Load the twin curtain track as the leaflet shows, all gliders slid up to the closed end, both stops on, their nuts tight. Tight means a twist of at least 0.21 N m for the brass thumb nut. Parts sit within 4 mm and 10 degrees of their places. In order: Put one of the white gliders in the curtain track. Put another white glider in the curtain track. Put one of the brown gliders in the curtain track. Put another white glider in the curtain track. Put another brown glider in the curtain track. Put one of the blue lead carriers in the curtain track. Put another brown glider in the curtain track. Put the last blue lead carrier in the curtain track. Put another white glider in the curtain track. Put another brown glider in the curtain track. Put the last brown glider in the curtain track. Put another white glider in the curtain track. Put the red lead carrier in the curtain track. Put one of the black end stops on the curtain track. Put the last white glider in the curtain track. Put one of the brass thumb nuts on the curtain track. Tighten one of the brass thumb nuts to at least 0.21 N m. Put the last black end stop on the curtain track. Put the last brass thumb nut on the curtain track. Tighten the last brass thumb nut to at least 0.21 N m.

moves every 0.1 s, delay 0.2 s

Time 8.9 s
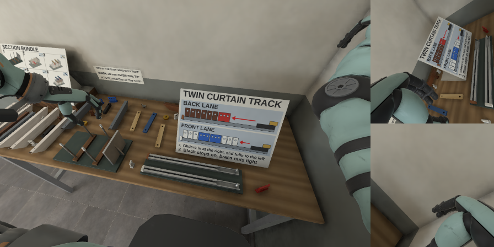C549 R620546358499600499520501598081t513490603i518589604m503589605e572543299 L433578321501600499421500439028t513481604i518441605m504439605e368558257 E512546

L508532500500517500500e506523509
L507532500500517500500
L508533500501517500500
L508534500501516500500
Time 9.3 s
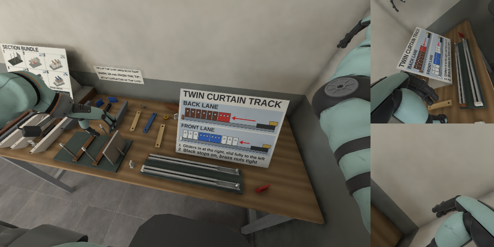C549 R620546358499600499520501598081t513490603i518589604m503589605e571544299 L437596322501600499406500465027t513480604i518441605m504440605e371570261 E512546

L508533500500516500500
L508532500500517500500
L508531500500517500500e513524512
L506525500501513501500
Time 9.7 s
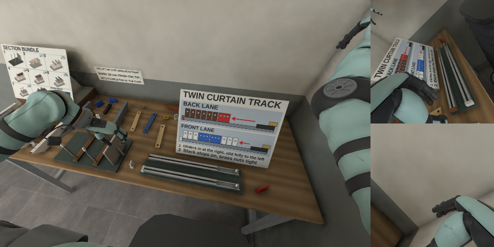C549 R620546358499600499520501598081t513490603i518589604m503589605e571544299 L439610322501600499401500487028t513481605i518441605m504440605e374578264 E512546

L504517499501509501500
L502507498500505500500
hold
L501498499
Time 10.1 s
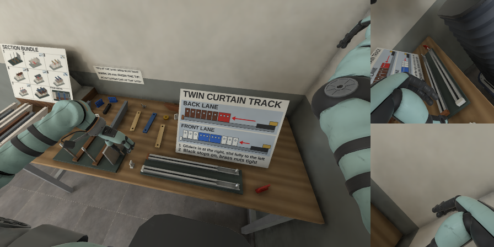C549 R620546358499600499520501598081t513490603i518589604m503589605e571544299 L442621322500600499400500507028t513481605i518441605m504440605e378585268 E512546

hold
L500500499
L500507500
L500516500
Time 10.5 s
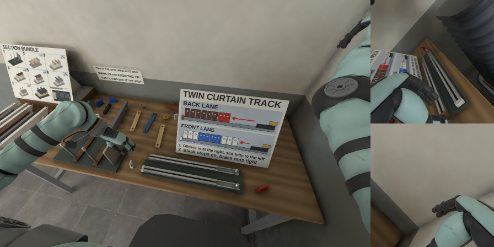C549 R620546358499600499520501598081t513490603i518589604m503589605e571544299 L442622322500600499400500509028t513481605i518441605m504440605e378586268 E512546

L499527500501499501500
L498535500e511524492
L498534499
L498530499
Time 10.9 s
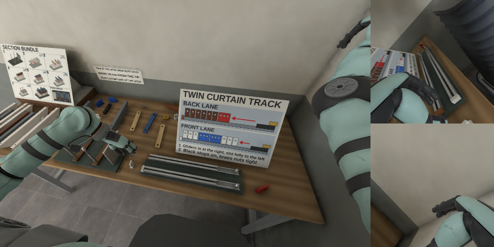C549 R620546358499600499520501598081t513490603i518589604m503589605e571544299 L441630323500600499400500508028t512481605i518441605m504440605e380590267 E512546

L498523500
L498515499
L499506499
hold
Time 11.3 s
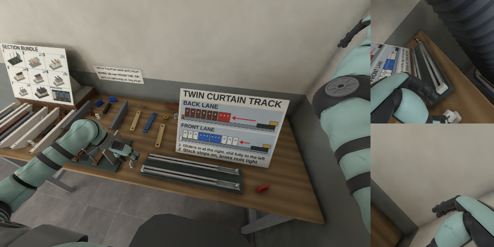C549 R620545358499600499520501598081t513490603i518589604m503589605e571543299 L440644323500600499400500508028t512481605i518441605m504440605e385598263 E512546

L501498499
hold
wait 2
L501497499
hold
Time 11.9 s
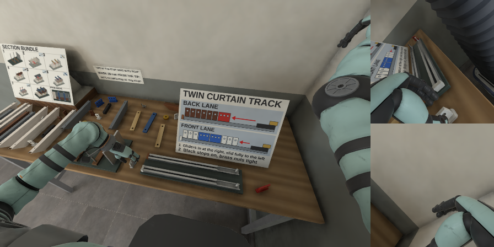C549 R620546358499600499520501598081t513490603i518589604m503589605e571543299 L440645323499600499400499508028t512481605i518441605m504440605e385599263 E512546

L500497499
hold
hold
hold
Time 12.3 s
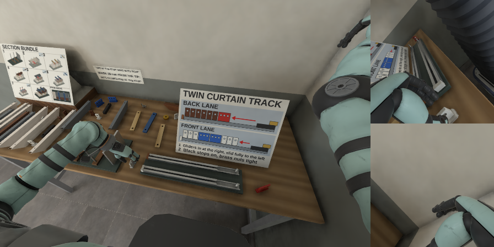C549 R620546358499600499520501598081t513490603i518589604m503589605e571543299 L440645323499600499400499508028t512481605i518441605m504440605e385598263 E512546

L501500498
L501502498
L500503499500499500500
L500504499
L500504499
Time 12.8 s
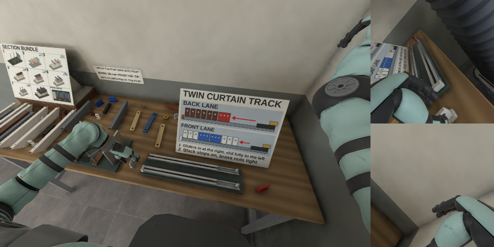C549 R620546358499600499520501598081t513490603i518589604m503589605e571543299 L440646323499600499400500507028t512481605i518441605m504440605e385599263 E512546

L500504499
L500504499
L500504499
L500502499
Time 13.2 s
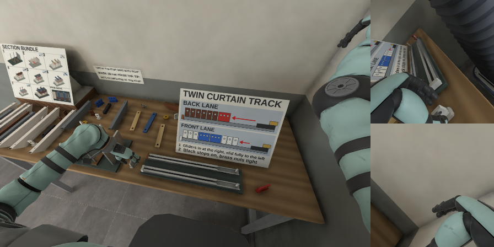C549 R620546358499600499520501598081t513490603i518589604m503589605e571543299 L440648323499600499400500507028t512481605i518441605m504440605e386600262 E512546

hold
hold
Lt500496500i500503500m500504500
Lt500494500i500505500m500505500
Li500505500m500506500
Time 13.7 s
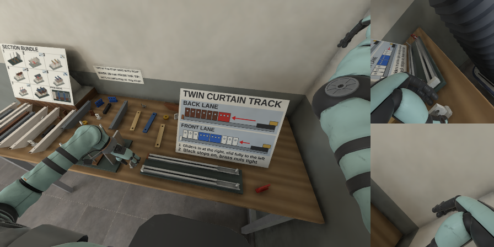C549 R620546358499600499520501598081t513490603i518589604m503589605e571543299 L440649323499600499400500507027t513480605i518441605m504441605e386600262 E512546

Lt500495500i500505500m500506500
Lt500496500i500505500m500506500
Lt500496500i500505500m500506500
Lt500496500i500505500m500506500
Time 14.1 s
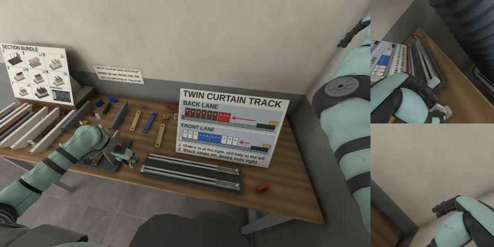C549 R620546358499600499520501598081t513490603i518589604m503589605e571543299 L440649323499600499400499507013t513474605i518447605m504448606e386600262 E512546

Lt500495500i500505500m500506500
Lt500495500i500505500m500506500
Lt500495500i500506500
Lt500495498i500504498m500502498
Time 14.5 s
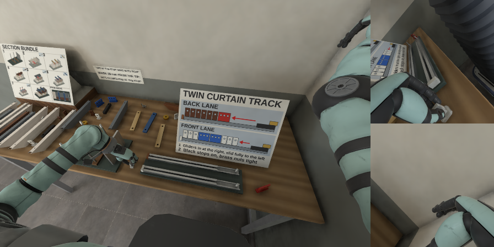C549 R620546358499600499520501598081t513490603i518589604m503589605e571543299 L440649323499600499400499507004t513470605i518452606m504454606e386600262 E512546

Lt501486494i499509496m500504497
Lt503478489i499513493m500507495
Lt503477489i499514493m501508496
Li498515493m501509495
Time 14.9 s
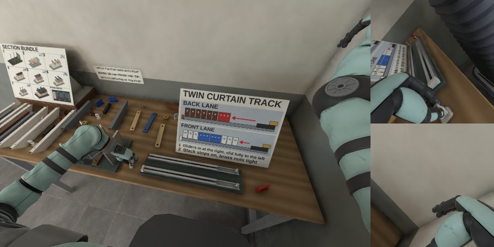C549 R620546358499600499520501598081t513490603i518589604m503589605e571543299 L440649323499600499400499507000t513467604i518455605m503456605e386600262 E512546

L501497499i496514493m501510495
L501492499i496508496m500509496
L503486498500499500500
L508480497500498499500i498509495m501509495e498496502
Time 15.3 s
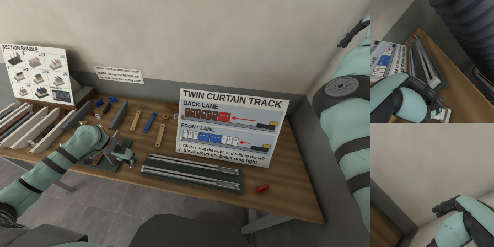C549 R620546358499600499520501598081t513490603i518589604m503589605e571543299 L440648323499600499400499507000t512462602i519460603m503455606e386600262 E512546

L513475496500496499500t503487494i496508496
L521473494500490500500
L529475492500485499500
L535481492500483499500i497509495m502507496e506508500
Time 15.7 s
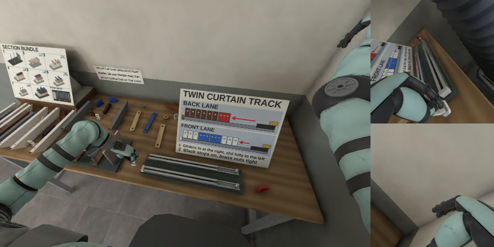C549 R620546358499600499520501598081t513490603i518589604m503589605e571543299 L444640322500600499400500501000t513456600i520461603m502458604e385598263 E512546

L538487491501483499500t502489494m502508496
L539494490502483498500i498510495
L540498489502483498500i500511495
L540499489502483498500e526526499
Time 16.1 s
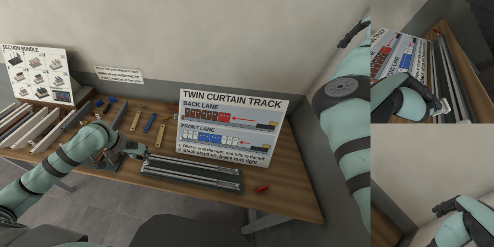C549 R620546358499600499520501598081t513490603i518589604m503589605e571543299 L462633318501600501404501473000t511456600i516460603m503456606e388602263 E512546

L540498489502483498500
L540498489502483498500e537529497
L541498489502483498500m500511494
L541499490502483498500
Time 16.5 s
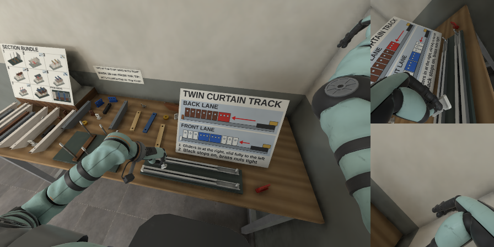C549 R620546358499600499520501598081t513490603i518589604m503589605e571543299 L479633314503600504414504449000t511457600i517462603m504455606e401614262 E512546

L540498490502483498500
L539498490502483499500
L539499490502483499500
L540499490502483498500e549511489
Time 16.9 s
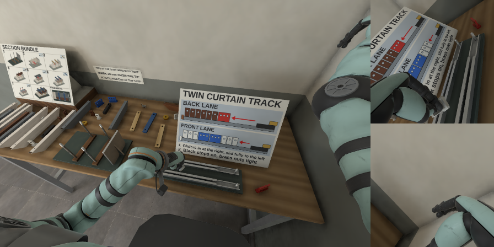C549 R620546358499600499520501598081t513490603i518589604m503589605e571543299 L497633310504600507431508428000t510456600i517462603m501456606e422624259 E512546

L540499490502483499500e542505498
L539499490503483499500t505488494e537501506
L539499490503483498500e539500502
L538500490502483498500e542498498
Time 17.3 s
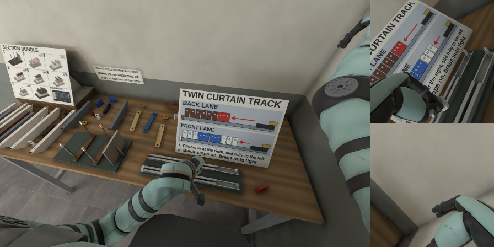C549 R620546358499600499520501598081t513490603i518589604m503589605e571544299 L513633307503599510449510415000t510456600i517462603m501457605e438627257 E512546

L536501490502485498500e537495503
L532506492501491499500e525493513
L526511494500496499500e515493520
L519511495500499499500t505490495i500508496m503509495e507494520
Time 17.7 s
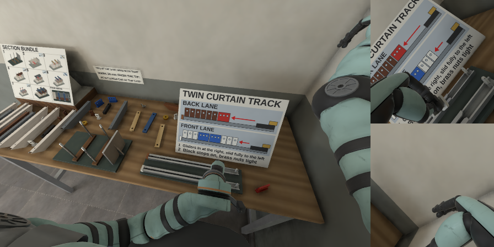C549 R620546358499600499520501598081t513490603i518589604m503589605e571543299 L529634303502599514471514405000t510456600i517462603m501457605e455626257 E512546

L511509496t504495498i500504498m503507497e503495516
L504504498t504498500i501502499m503506497
Lt504504502i502499500m502505498
L499499499i500499501
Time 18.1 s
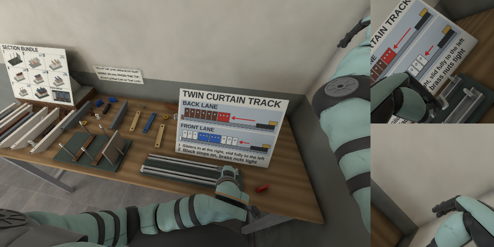C549 R620546358499600499520501598081t513490603i518589604m503589605e571543299 L537639301502599514473515405000t510456600i516462603m502456606e459624264 E512546

hold
hold
Lt503501501
Lt503499500i500501499
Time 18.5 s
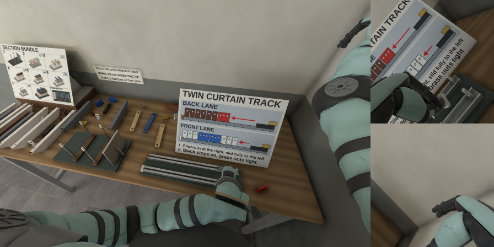C549 R620546358499600499520501598081t513490603i518589604m503589605e571543299 L537640302503599514473514405000t510458601i517461604m503456606e459623265 E512546

L498499499t503498500m501506497
Lt504497499i500502499
hold
hold
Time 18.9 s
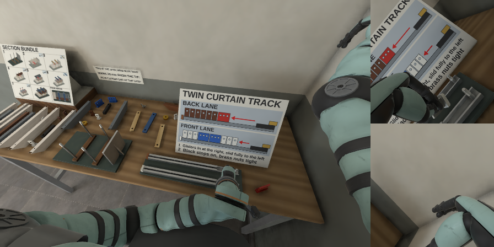C549 R620546358499600499520501598081t513490603i518589604m503589605e571543299 L537640301503599514473514405000t510458601i517461603m503455606e459623265 E512546

L499498500500502502500e500498507
L499498500501505505500
L499499499501508508500e501495516
L499499498500509510500e502492521
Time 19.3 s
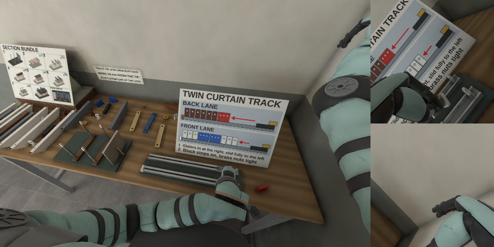C549 R620546358499600499520501598081t513490603i518589604m503589605e571543299 L537640302501599514470514406000t510458601i518462603m503455606e459623266 E512546

L499499499500510511500e503491522
L499499499501511512500m501507497e503490522
L499499499501511512500t503496498i499503498e504490520
L499499499500510511500t504494498i499504498m501508496
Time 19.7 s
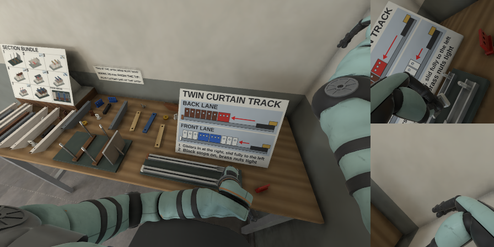C549 R620546358499600499520501598081t513490603i518589604m503589605e571543299 L536640301485597517453508412000t510458601i518462603m503456606e460619276 E512546

L500499498500510511500t504493497i499504498
L500499498500511511500t504492497i500505498e505494510
L499499498500511511500e504491515
L498500499501510511500t504491496m501509495e504489517
